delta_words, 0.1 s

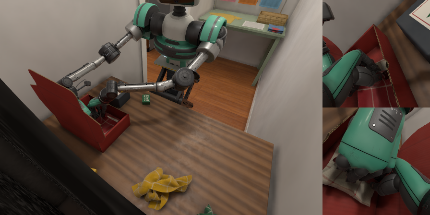R -352 647 520, -8 99 -11, 78 -1 -63, 0, tips 16 36 124, 21 51 126, 4 51 125, -12 47 122, -28 49 109. L -305 647 594, -6 99 -13, 93 0 -38, 0, tips 14 -37 125, 21 -52 126, 4 -51 126, -13 -48 122, -28 -49 109. Base. Camera 694, 3 70 71, 100 -4 0

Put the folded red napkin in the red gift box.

R left 13 down 4 away 7 tipaway 0 close 1t500510496i499492497m500497498r500501500l500500500 L left 12 down 4 away 8 tipaway 0t502485495i499508497m500505498r500501499 B500500500
